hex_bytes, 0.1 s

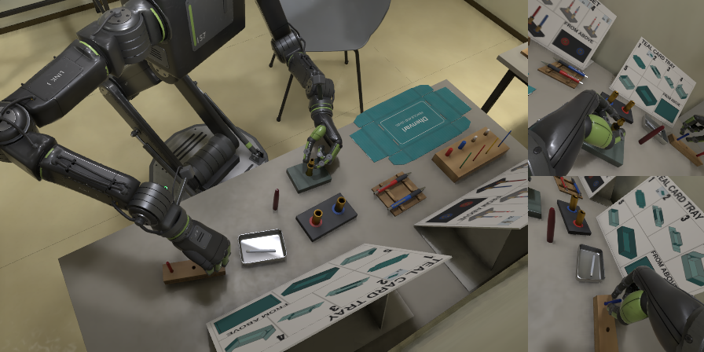R -88 833 323, 0 100 0, 93 0 -37, 3, tips 15 33 124, 16 59 125, 7 43 73, -10 40 65, -21 39 59. L 148 832 583, -56 31 -76, -80 1 59, 7, tips 15 -31 124, 15 -62 126, 6 -44 74, -10 -40 66, -21 -39 59. Base. Camera 1640, 2 84 54, 100 -3 0

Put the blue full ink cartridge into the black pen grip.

800800800800800800F00800800800800800800800800800800800800800800800800800800800800800EDF800800800800800800800800800800800800800800800800800800
